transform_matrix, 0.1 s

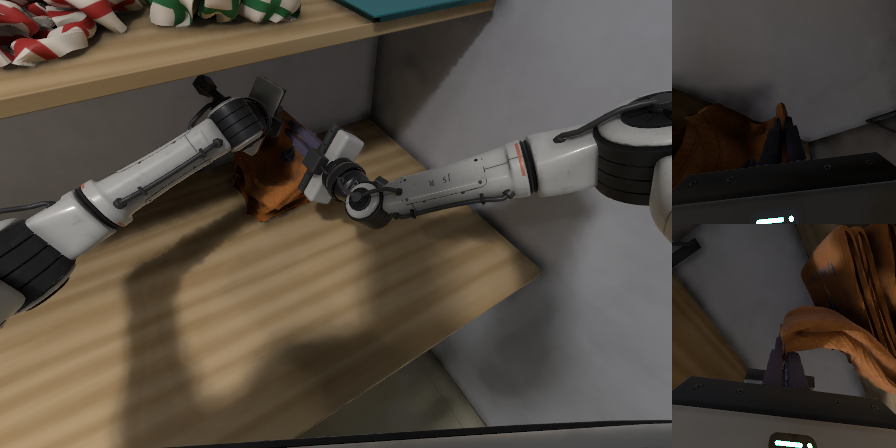R 659 55 956, 87 49 -5, -34 52 -79, 6. L 758 103 943, 90 -7 -44, 34 -52 78, 7. Base. Head -3 52. Camera 145 -4 1294, 62 -3 -78, -5 -100 0
right matrix: 0.357 -0.337 0.871 0.659 -0.702 0.519 0.488 0.055 -0.616 -0.786 -0.051 0.956; gripper: 0.006
left matrix: 0.286 0.338 0.896 0.758 0.850 -0.521 -0.075 0.103 0.442 0.784 -0.437 0.943; gripper: 0.007
base: 0.000 0.000 0.000
head: -0.052 0.901

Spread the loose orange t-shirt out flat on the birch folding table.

right matrix: 0.363 -0.341 0.867 0.658 -0.699 0.516 0.496 0.060 -0.616 -0.786 -0.051 0.956
left matrix: 0.279 0.342 0.897 0.757 0.852 -0.518 -0.068 0.108 0.442 0.784 -0.437 0.943; gripper: 0.006
base: 0.000 0.000 -0.014
